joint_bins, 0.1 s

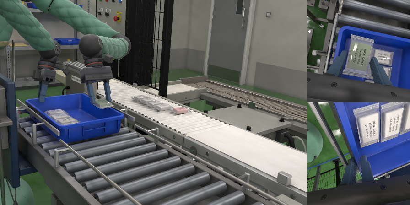R joints 101 -5 -129 110 -100 69 29, 547 141 74, 23 -29 -93, 97 0 24, 12. L joints 44 47 -53 108 42 -79 48, 808 268 123, 45 -3 -89, -3 -100 2, 53. Torso joints 777. Camera 1888 -350 481, -75 60 -28, 61 79 6

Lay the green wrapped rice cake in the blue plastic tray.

128 128 128 128 128 128 128 0 127 127 128 127 127 129 128 100 128
